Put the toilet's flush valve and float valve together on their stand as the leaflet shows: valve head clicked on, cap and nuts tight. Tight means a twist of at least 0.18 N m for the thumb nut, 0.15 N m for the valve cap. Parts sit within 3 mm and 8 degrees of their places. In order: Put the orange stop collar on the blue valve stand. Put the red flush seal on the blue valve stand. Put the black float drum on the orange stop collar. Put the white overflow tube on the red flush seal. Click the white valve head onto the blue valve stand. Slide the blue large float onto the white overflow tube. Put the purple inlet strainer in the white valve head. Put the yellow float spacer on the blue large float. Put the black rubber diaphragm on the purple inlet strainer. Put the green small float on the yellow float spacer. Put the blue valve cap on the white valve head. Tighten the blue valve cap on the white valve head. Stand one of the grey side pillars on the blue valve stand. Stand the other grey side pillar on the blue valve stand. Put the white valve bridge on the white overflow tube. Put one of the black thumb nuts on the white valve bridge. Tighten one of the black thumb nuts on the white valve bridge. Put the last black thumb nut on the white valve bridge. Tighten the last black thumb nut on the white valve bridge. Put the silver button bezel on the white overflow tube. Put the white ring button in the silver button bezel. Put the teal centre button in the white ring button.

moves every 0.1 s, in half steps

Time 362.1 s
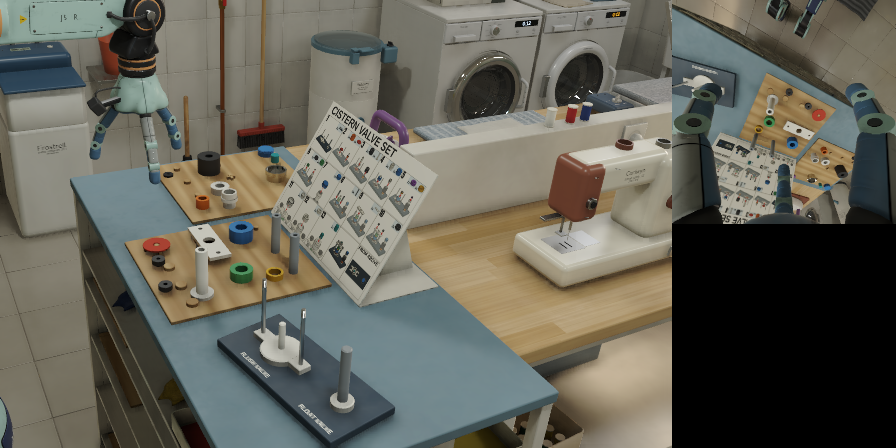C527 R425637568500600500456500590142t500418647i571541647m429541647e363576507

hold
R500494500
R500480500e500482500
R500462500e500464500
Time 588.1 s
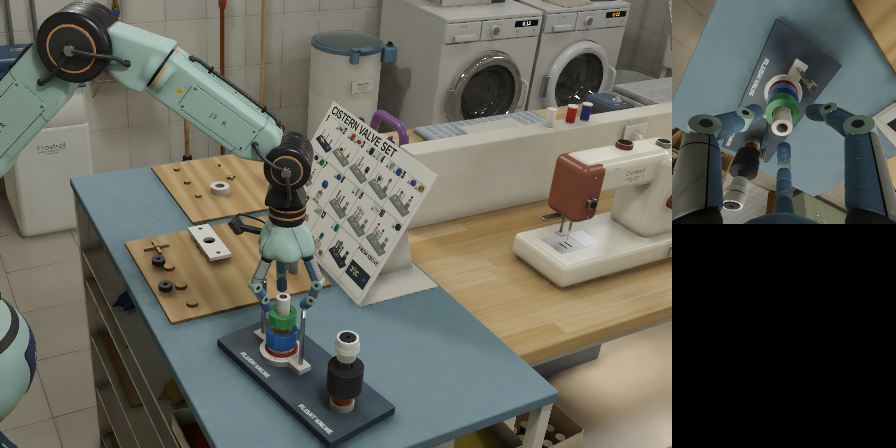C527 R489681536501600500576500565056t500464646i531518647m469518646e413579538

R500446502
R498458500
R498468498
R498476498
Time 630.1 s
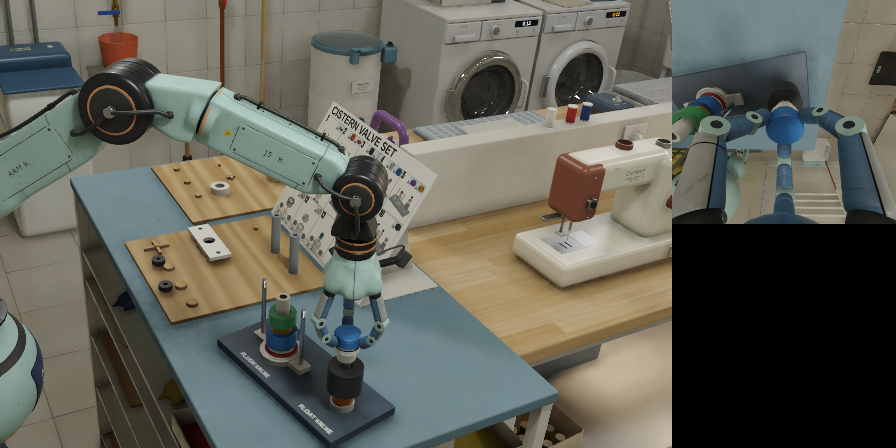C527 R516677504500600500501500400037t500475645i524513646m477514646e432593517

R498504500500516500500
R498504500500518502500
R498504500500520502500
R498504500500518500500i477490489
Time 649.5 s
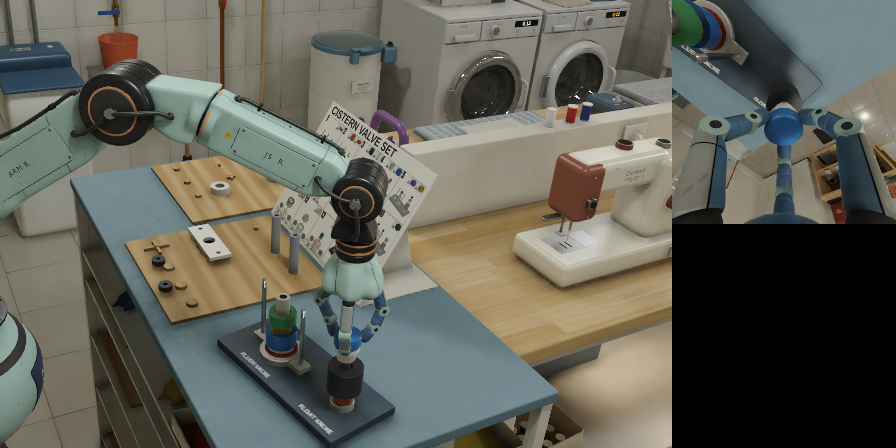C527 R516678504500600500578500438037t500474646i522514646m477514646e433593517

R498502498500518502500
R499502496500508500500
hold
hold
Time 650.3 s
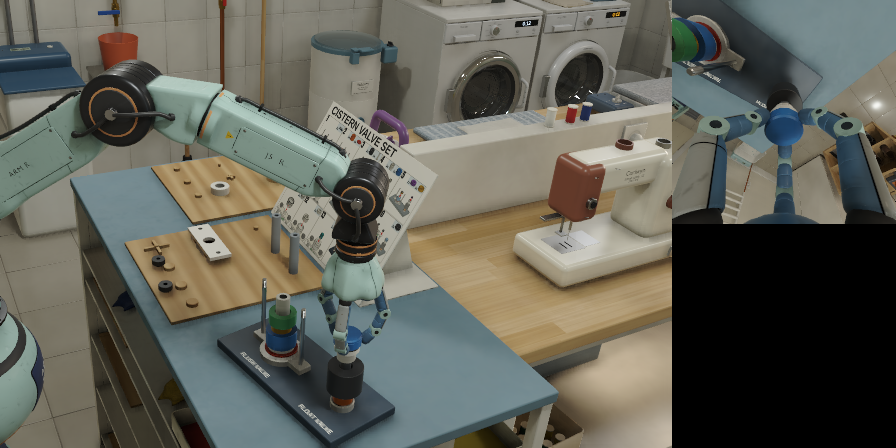C527 R516678504500600500569500427037t500474646i522514647m477515646e433594517

R498502498500514500500
R500502498500516500500
R498502498500518500500
R498502498500518502500t501516494i476488488
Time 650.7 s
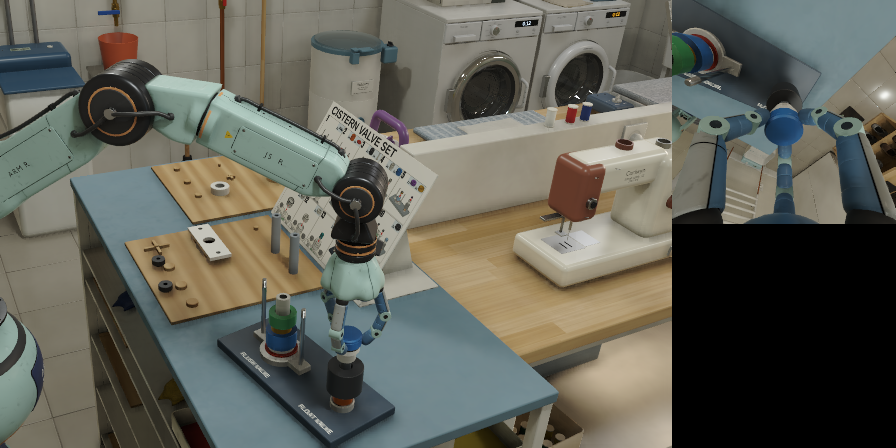C527 R516678504500600500559500419037t500474646i522514647m477514646e433593517

R498502498500518502500
R498502498500518500500
R498504498500518500500
R498502498500518500500
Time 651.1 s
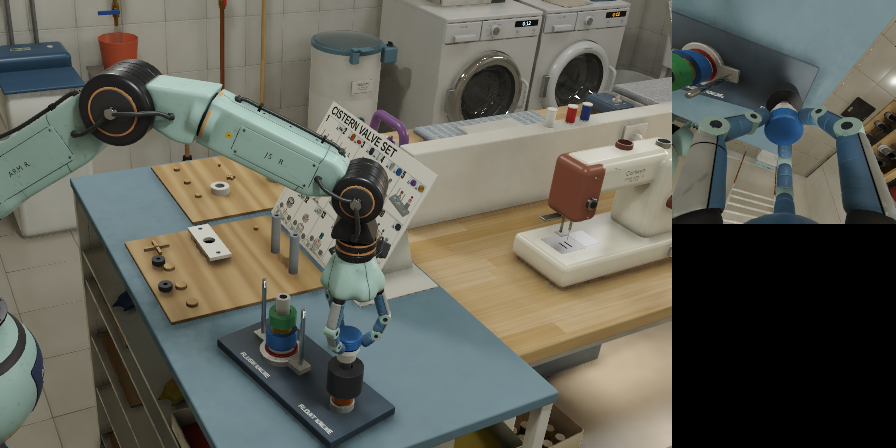C527 R516678504500600500549500413037t500474646i522514647m477515646e433594517

R498502498500518500500
R498502498500518500500
R498502498500518502500t501516493i476489488
R498502498500518502500
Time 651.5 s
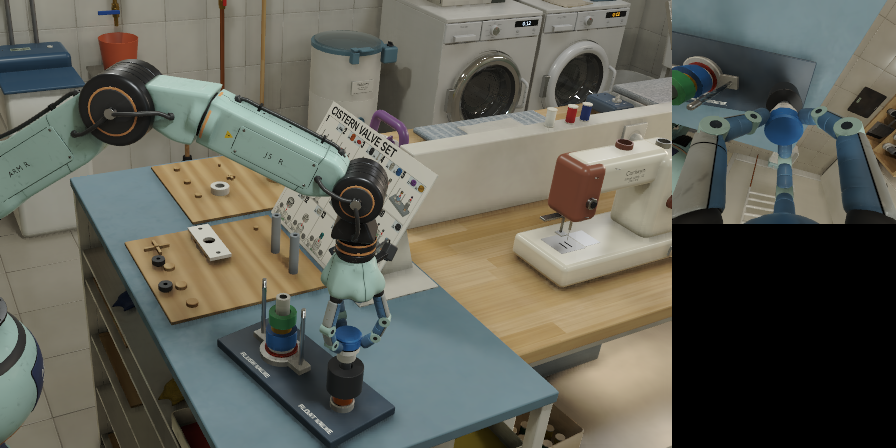C527 R516678504500600500535500406037t500474646i522514647m477514646e433594517

R498502498500518500500
R498502498500518500500
R498502498500520500500
R498502498500520500500
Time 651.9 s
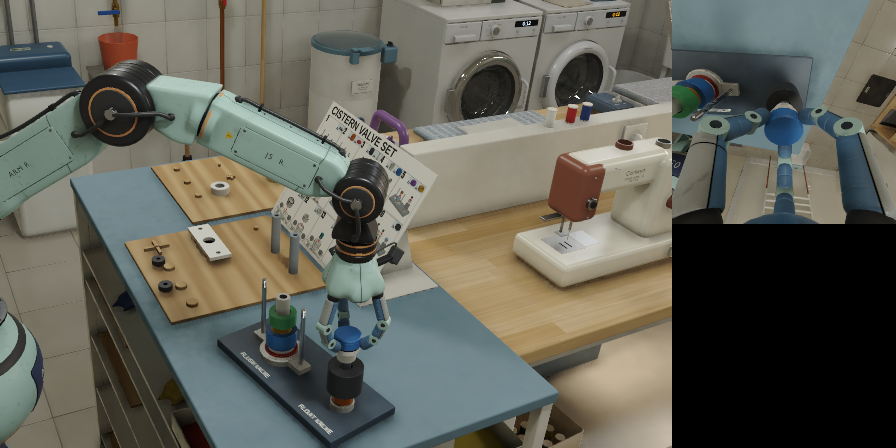C527 R516678504500600500521500402037t500474646i522514647m477514646e433594517

R498502498500518500500
R498502500500518500500
R498502500500518502500
R498502498500518502500
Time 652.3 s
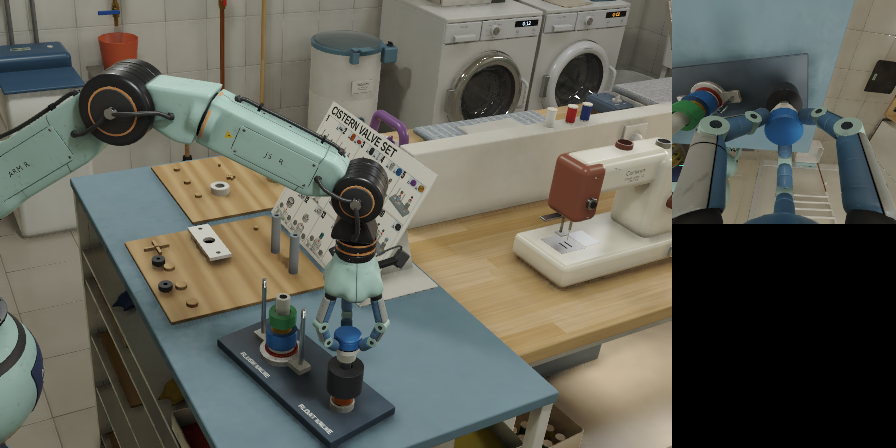C527 R516678504500600500507500400037t500474646i522514647m477515646e433594517

R498502498500518500500
R498502498500518500500
R498502500500518500500
R498502500500518500500
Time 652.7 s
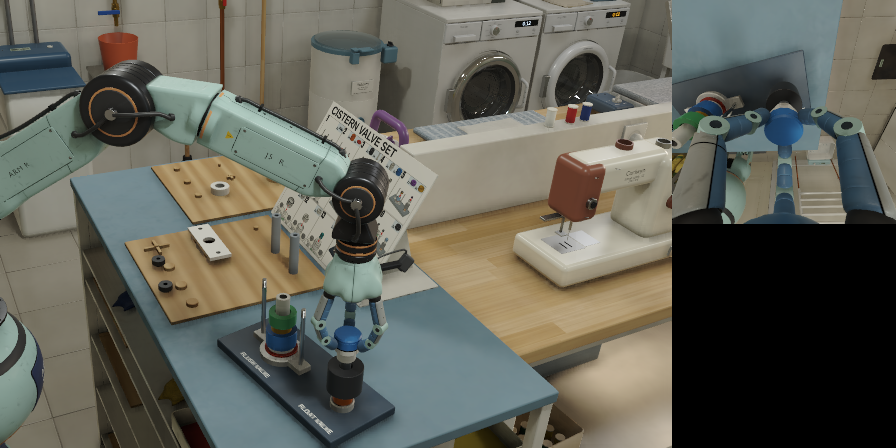C527 R516678504500600500493500400037t500474646i522514647m477515646e433594517

R498502500502518500500
R498502498502518500500
R498502498500518500500
R498502500500518502500
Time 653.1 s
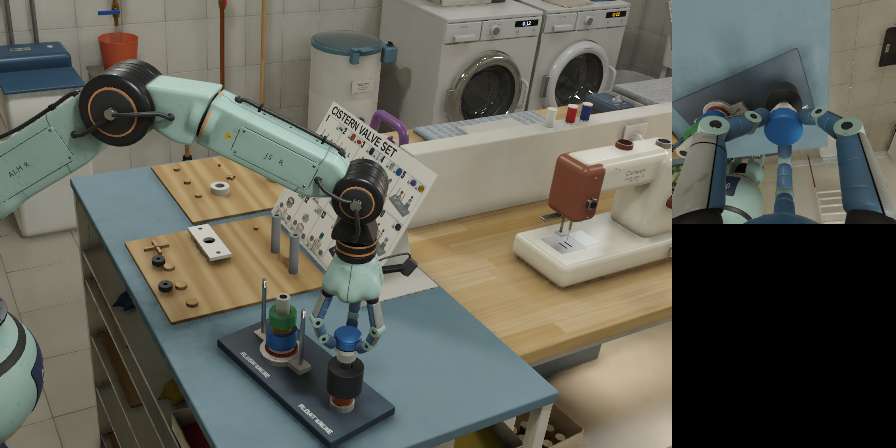C527 R516678504500600501481501402037t500473646i522514646m477514646e433594517

R498502500500518502500
R498502500500518500500
R498502500500518500500
R498502500500518500500
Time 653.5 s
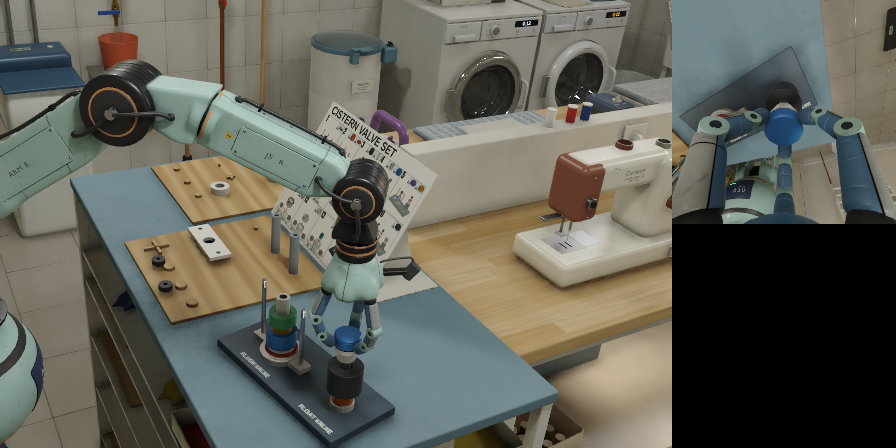C527 R516678504500600500466500406037t500474646i522514646m477514646e433594517

R498502500500518500500
R498502500500518500500
R498502500500518500500
R500502500500520500500
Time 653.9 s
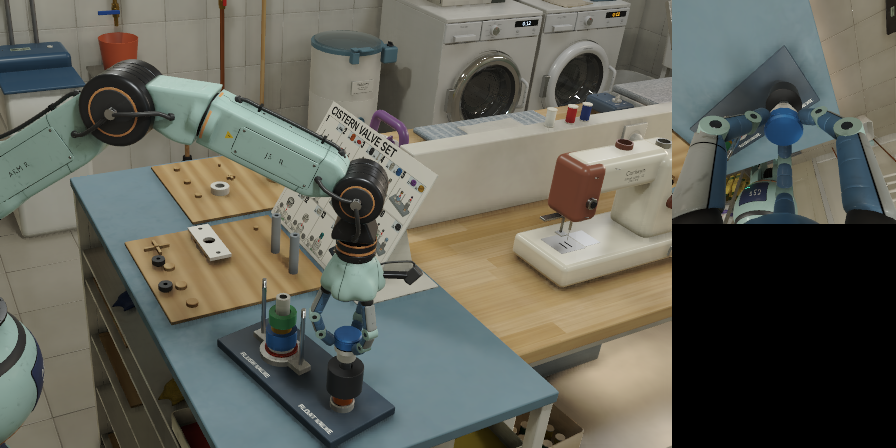C527 R516679504500600500453500412037t500474646i522514646m477514646e433594517

R500502500500518500500
R498502500500518500500
R498502500502518500500
R500502500502518502500
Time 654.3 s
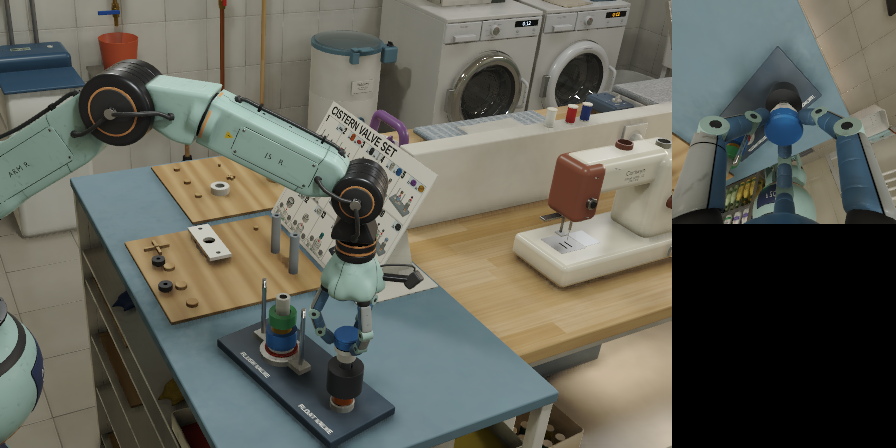C527 R516679503500600500441501419037t500474646i522514646m477514646e433594517

R500502500500518502500
R498504500500518500500
R498502500500518500500
R500502500500518500500
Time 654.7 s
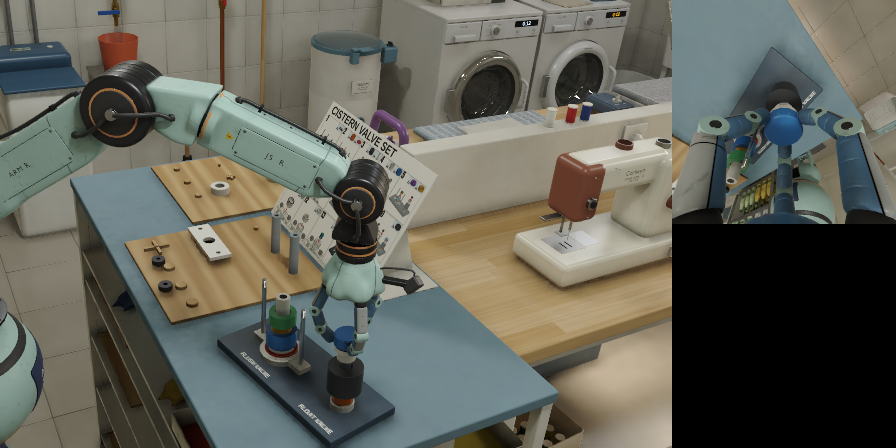C527 R516679503500600500432500427037t500473646i522514646m477514646e433594517

R500502500500518500500
R498502500500518500500
R500502500500518500500
R500502500500518500500
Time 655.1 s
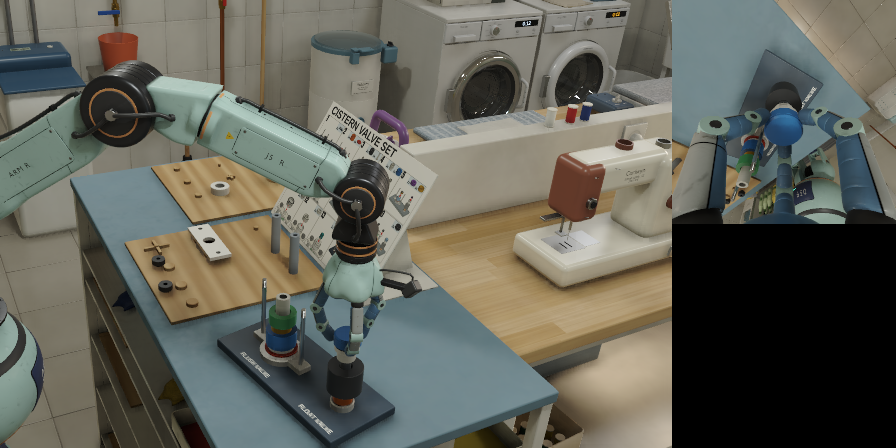C527 R516679503500600500423500437037t500474646i522514646m477514646e433594517

R498502500500518500500
R500502500500518500500
R500502500500518500500
R500502500500520500500
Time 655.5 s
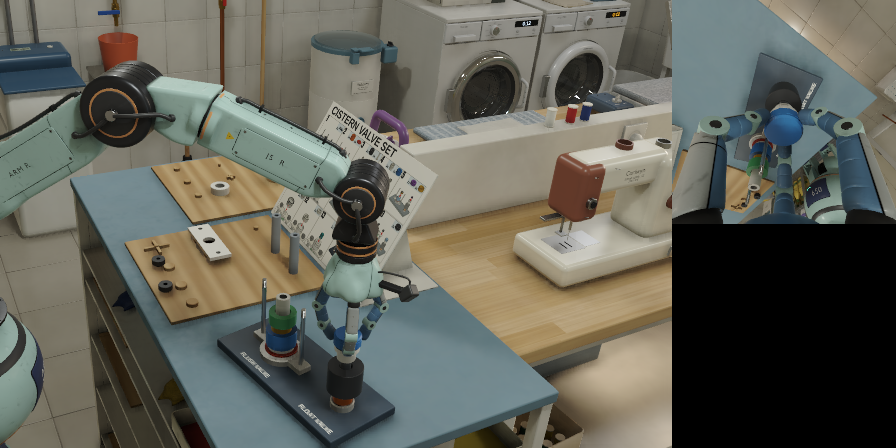C527 R516679503500600500414500450037t500474646i522514646m477514646e433594517

R500502500500520500500
R500502500500518500500
R500502500500518500500
R500502500500518500500
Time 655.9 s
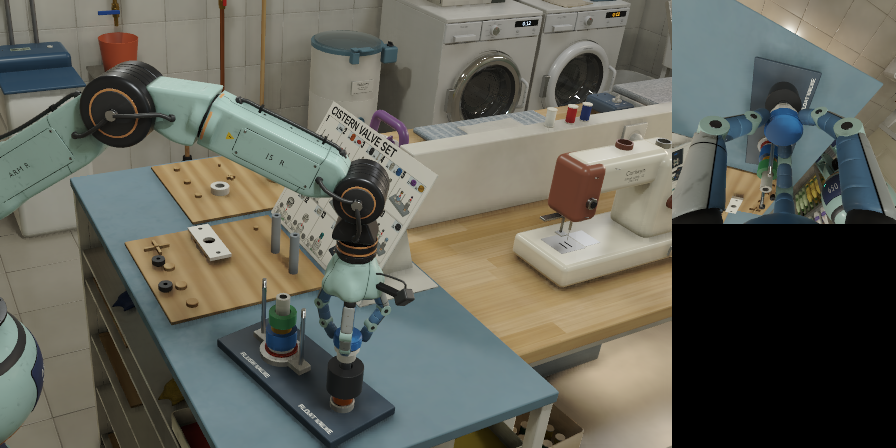C527 R516679503500600500407500463037t500474646i522514646m477514646e433594517

R500502500500518500500
R500502500500518500500
R500502500500518500500
R500502500500518500500
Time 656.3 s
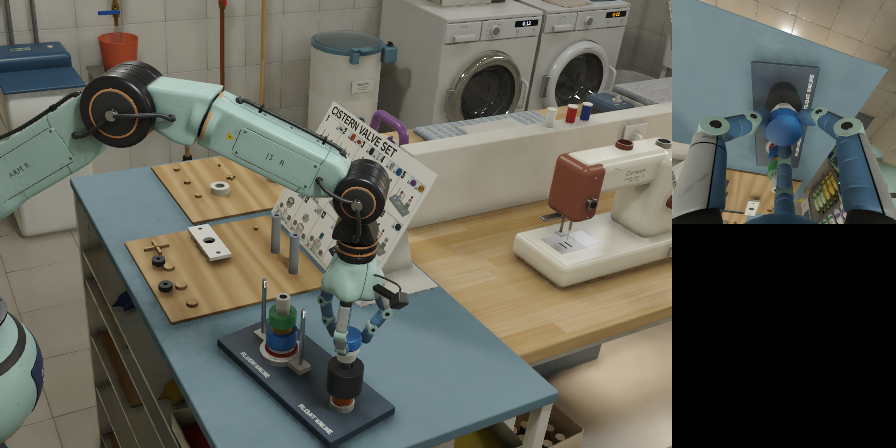C527 R516679503500600500403500474037t500474646i522514646m477514646e433594517

R500502500500518500500
R500502500500518500500
R500502500500516500500
R500502500500512500500
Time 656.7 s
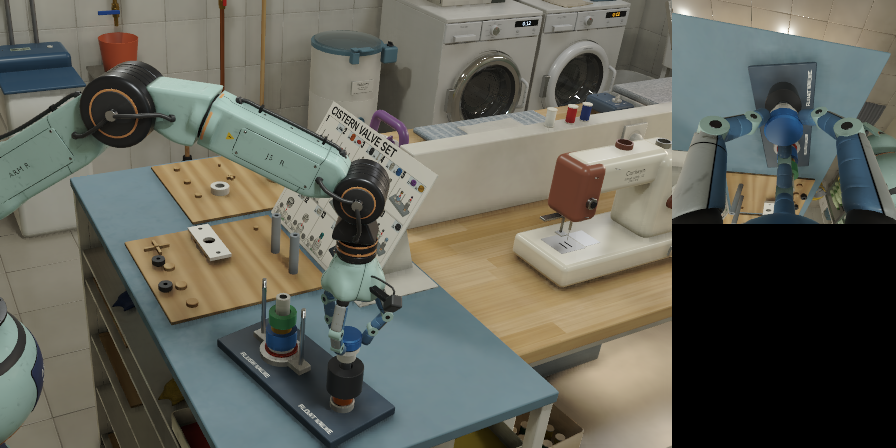C527 R516679503500600500401500489037t500474646i522514646m477514646e433594517

R500502500500510500500
hold
R500502500500504500500
hold
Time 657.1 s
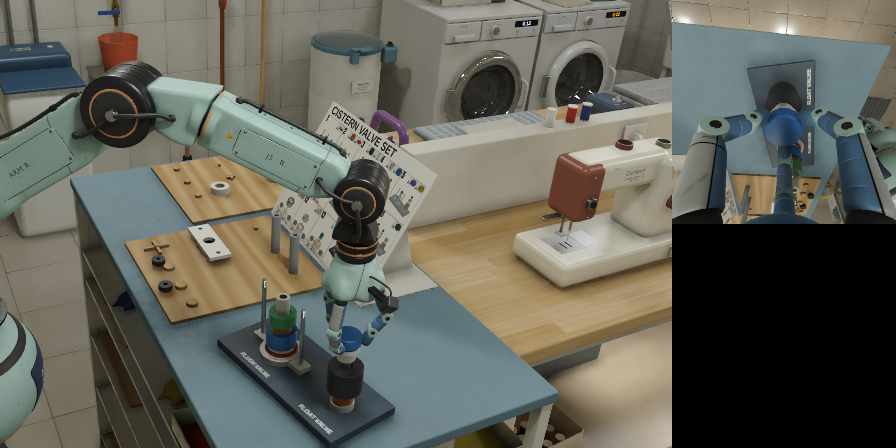C527 R516679503500600500400500494037t500474646i522514646m477514646e433594517

hold
Rt501513495i480491491m517491493
Rt500505498i492496497m507496498
Rt500499500i501500500m499500500
Rt500497500i503501500m498501500
Rt500496500i504502500m496502500
Rt500492500i508504500m494503500
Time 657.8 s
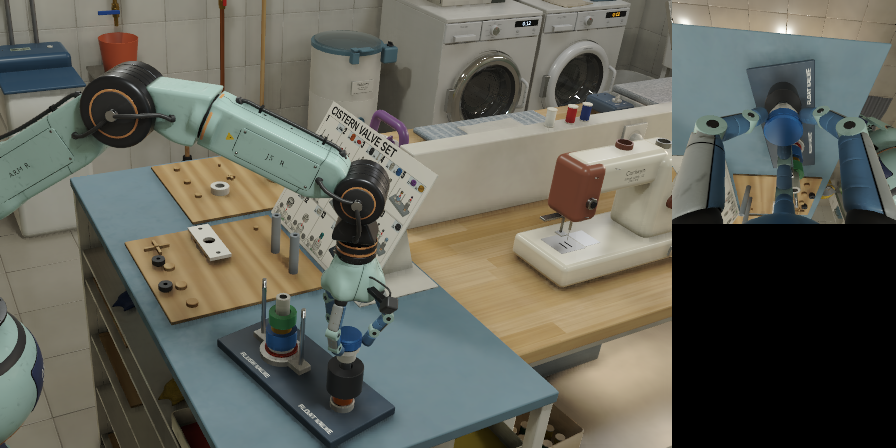C527 R516679503500600500400500495043t500470646i524515647m474516647e433594517

Rt500494501
Ri504502500
R500498500500498498500
R500498502500492498500
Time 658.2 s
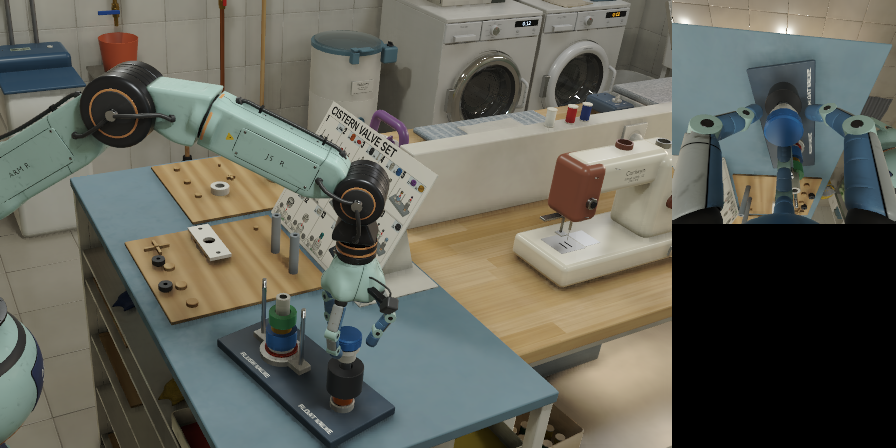C527 R516679503500600500400500494055t500464647i531518647m469518647e433594517

R500500502500486500500
R500500500500476502500
R500498500500466500500
R500498500500452500500
